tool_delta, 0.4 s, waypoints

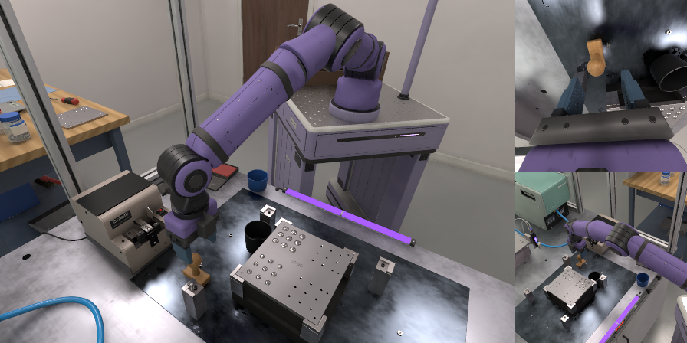R -123 463 408, 0 100 0, 57 0 82, 60. Camera 573, 1 56 83, 100 -1 0

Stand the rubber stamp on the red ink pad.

R509497552500500500500
